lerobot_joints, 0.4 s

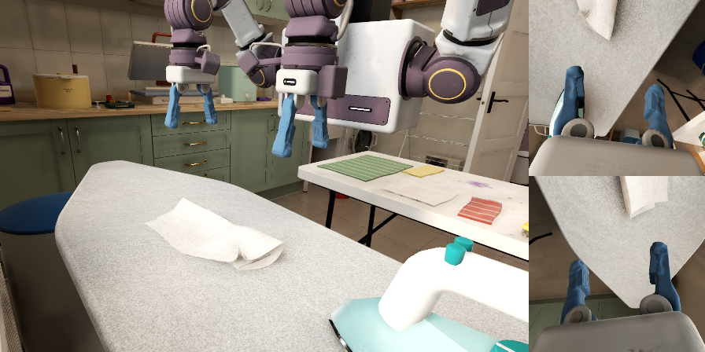R joints 148 14 45 110 46 -44 -89, 358 -117 1050, 0 0 -100, 100 -1 0, 72. L joints 149 14 41 110 43 -44 -91, 365 129 1050, 0 0 -100, -100 1 0, 72. Torso joints 482. Base. Camera 708 357 1135, -72 -62 -31, -66 75 4
{"right_j1.pos": 147.6, "right_j2.pos": 14.0, "right_j3.pos": 44.8, "right_j4.pos": 110.0, "right_j5.pos": 45.9, "right_j6.pos": -43.7, "right_j7.pos": -88.6, "right_grip.pos": 100, "left_j1.pos": 149.2, "left_j2.pos": 13.6, "left_j3.pos": 40.5, "left_j4.pos": 109.6, "left_j5.pos": 42.7, "left_j6.pos": -44.5, "left_j7.pos": -91.5, "left_grip.pos": 100, "t1.pos": 482.3, "forward.pos": 0.0, "left.pos": 0.0, "turn_left.pos": 0.0}

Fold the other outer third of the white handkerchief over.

{"done": true}
